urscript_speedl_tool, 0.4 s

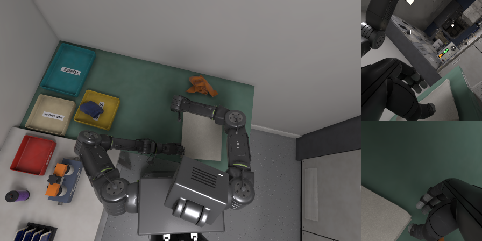R 132 1141 424, 66 75 11, -74 61 28, 26, tips 13 20 104, 18 59 105, 3 59 105, -10 59 102, -23 61 91. L 122 1145 172, 71 70 -4, -70 71 3, 27, tips 12 -20 104, 18 -59 105, 4 -59 105, -10 -59 102, -23 -61 92. Base. Camera 1213, 10 95 30, 99 -11 0

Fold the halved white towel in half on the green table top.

speedl(in_tool([-0.035, -0.014, -0.047, -0.37, 0.37, 0.30]), a=5) # right
rq_move(174) # right
set_thumb([0.000, 0.000, 0.000]) # right
set_index([0.000, 0.000, 0.000]) # right
set_middle([0.000, 0.000, 0.000]) # right
set_ring([0.000, 0.000, 0.000]) # right
set_little([0.000, 0.000, 0.000]) # right
speedl(in_tool([-0.009, -0.012, -0.068, -0.51, -0.23, -0.32]), a=5) # left
rq_move(171) # left
set_thumb([0.000, 0.000, 0.000]) # left
set_index([0.000, 0.000, 0.000]) # left
set_middle([0.000, 0.000, 0.000]) # left
set_ring([0.000, 0.000, 0.000]) # left
set_little([0.000, 0.000, 0.000]) # left
set_base([0.000, 0.000, 0.000])
